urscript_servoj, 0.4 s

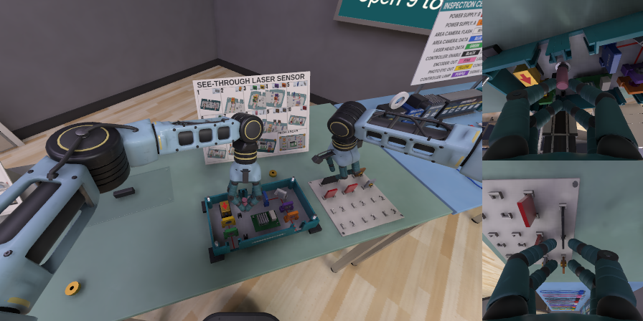R joints 96 49 -107 91 76 -86 29, 533 -326 74, 8 -33 -94, 97 26 0, 15, tips 19 -16 131, 19 16 131, -19 16 131, -19 -16 131. L joints 88 7 -101 70 115 -91 151, 415 -11 65, -43 0 -90, 0 -100 0, 13, tips 18 14 131, 19 -15 131, -19 -7 128, -19 7 129. Torso joints 699. Base. Head 0 47. Camera 134 -1 549, 68 0 -73, 0 -100 0
servoj([1.6730, 0.8611, -1.8729, 1.5950, 1.3238, -1.5052, 0.4976]) # right
rq_move(220) # right
set_thumb([0.019, -0.016, 0.131]) # right
set_index([0.019, 0.016, 0.131]) # right
set_middle([-0.019, 0.016, 0.131]) # right
set_ring([-0.019, -0.016, 0.131]) # right
servoj([1.5436, 0.1223, -1.7693, 1.2224, 2.0023, -1.5834, 2.6350]) # left
rq_move(225) # left
set_thumb([0.018, 0.014, 0.131]) # left
set_index([0.019, -0.015, 0.131]) # left
set_middle([-0.019, -0.007, 0.128]) # left
set_ring([-0.019, 0.007, 0.129]) # left
set_torso([0.699])
set_base([0.000, 0.000, 0.0000])
set_head([0.0013, 0.8197])

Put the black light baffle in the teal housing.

rq_move(219) # right
servoj([1.5295, 0.1266, -1.7720, 1.2237, 1.9963, -1.5668, 2.6356]) # left
rq_move(255) # left
set_thumb([0.018, 0.008, 0.129]) # left
set_index([0.019, -0.004, 0.127]) # left
set_middle([-0.019, -0.004, 0.128]) # left
set_ring([-0.019, 0.005, 0.128]) # left
set_base([0.000, 0.000, 0.0001])
set_head([0.0024, 0.8201])
